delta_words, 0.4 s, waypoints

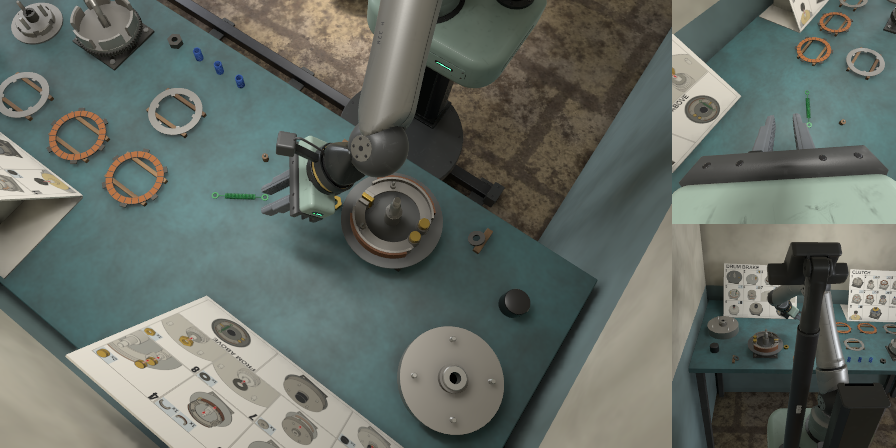R -103 731 300, -70 71 -3, -4 0 100, 25. Camera 863, 0 94 33, 100 0 0

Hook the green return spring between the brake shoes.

R left 41 down 80 away 56 cw 5 tipright 1
